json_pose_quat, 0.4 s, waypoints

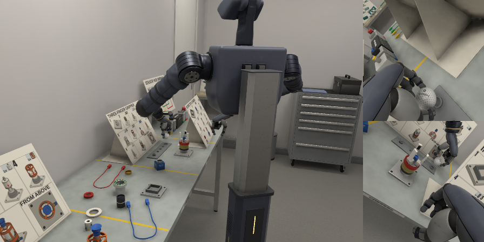R 432 -66 125, 1 0 -100, 53 85 0, 16, tips 15 25 124, 15 69 126, 7 43 74, -10 40 66, -21 39 60. L 625 208 67, 0 1 -100, -71 71 1, 23, tips 15 -19 124, 15 -72 125, 7 -44 64, -10 -41 57, -22 -42 52. Base. Camera -1066 547 632, 93 -24 -26, -24 -97 2
{"right": {"position": [0.432, -0.066, 0.125], "rotation": [0.003, 0.274, 0.962, 0.002], "gripper": 0.016, "thumb": [0.015, 0.025, 0.124], "index": [0.015, 0.069, 0.126], "middle": [0.007, 0.043, 0.074], "ring": [-0.010, 0.040, 0.066], "little": [-0.021, 0.039, 0.060]}, "left": {"position": [0.625, 0.208, 0.067], "rotation": [0.000, 0.382, -0.924, -0.003], "gripper": 0.023, "thumb": [0.015, -0.019, 0.124], "index": [0.015, -0.072, 0.125], "middle": [0.007, -0.044, 0.064], "ring": [-0.010, -0.041, 0.057], "little": [-0.022, -0.042, 0.052]}, "base": [0.000, 0.000, 0.000]}

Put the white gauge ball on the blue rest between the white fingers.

{"right": {"position": [0.431, -0.066, 0.125], "thumb": [0.015, 0.025, 0.125], "index": [0.015, 0.068, 0.125], "middle": [0.007, 0.044, 0.074], "little": [-0.021, 0.039, 0.059]}, "left": {"position": [0.590, 0.198, 0.113], "rotation": [0.000, 0.348, -0.937, -0.003], "gripper": 0.009, "thumb": [0.016, -0.030, 0.122], "index": [0.016, -0.062, 0.124], "middle": [0.007, -0.045, 0.062], "ring": [-0.010, -0.043, 0.055], "little": [-0.021, -0.042, 0.050]}}
